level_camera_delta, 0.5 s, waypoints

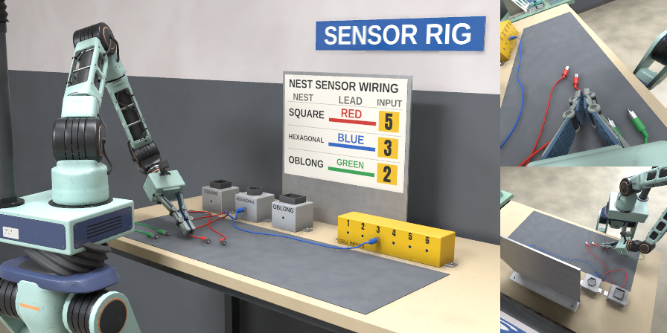R -170 486 1806, 47 62 -63, -80 0 -60, 2. Base. Camera 517, 0 17 98, 100 0 0

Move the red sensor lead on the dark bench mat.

R501501500500500500527 B499500500
